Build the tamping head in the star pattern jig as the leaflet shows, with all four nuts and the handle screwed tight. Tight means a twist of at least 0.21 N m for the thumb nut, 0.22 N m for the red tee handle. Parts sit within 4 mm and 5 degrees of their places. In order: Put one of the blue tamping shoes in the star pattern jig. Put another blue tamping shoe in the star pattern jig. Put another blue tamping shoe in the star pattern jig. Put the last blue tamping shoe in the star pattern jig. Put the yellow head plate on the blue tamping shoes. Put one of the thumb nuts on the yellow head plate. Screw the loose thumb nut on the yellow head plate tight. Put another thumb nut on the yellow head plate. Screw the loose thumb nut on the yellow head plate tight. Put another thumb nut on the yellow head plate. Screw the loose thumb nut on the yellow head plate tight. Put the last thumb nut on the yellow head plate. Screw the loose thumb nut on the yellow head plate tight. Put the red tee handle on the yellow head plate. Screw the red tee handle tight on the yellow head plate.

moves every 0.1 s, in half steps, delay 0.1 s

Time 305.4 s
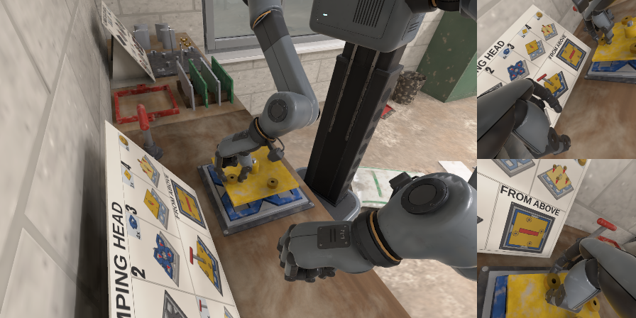C542 R500616363500600499401501517012t515526624i525566625m506545564r486542556e515526438 L531602300501600501597500477024t517481624i526426625m506456575r487459566e612528348

R497500500499404498500t500499500i500501500
R496500501499404498500t500497500i500504500m500500502r500500502e444456549
R496500501499404498500t501497500m500499505r500499505
R497500500500402500500t501498500m500500506r500498506e458474546
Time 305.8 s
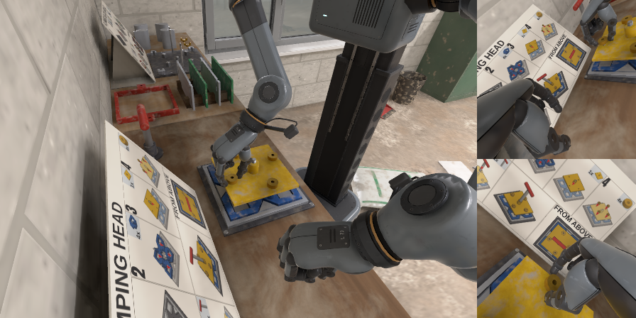C542 R500616363501600500411501455015t516524624i525567625m506545564r487542557e502515447 L531602300501600501597499477024t517481624i526426625m506456575r487459566e612528348

R499500498502402499500m500500506r500498506
R499500498500402497500m500500506r500500505
R497502500499404498500r500500504
R499500498499404498500m500500503
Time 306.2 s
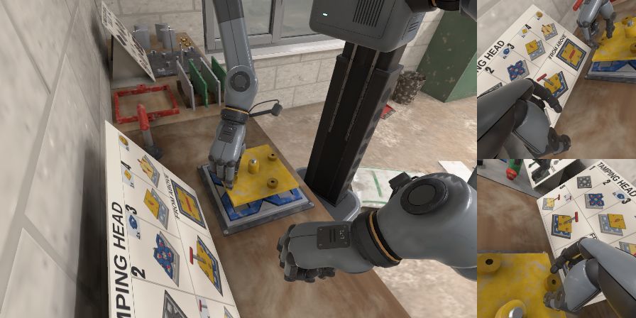C542 R500616363501600501465502406018t516522624i526570625m506544572r487540564e494512456 L531602300501600501597499477024t517481624i526426625m506456575r487459566e612528348

R499500496499404498500e520496477
R501498494499404498500m500500501r500500501e524522469
R502498496500404497500e520554474 Le500502500
R500500500502416499500
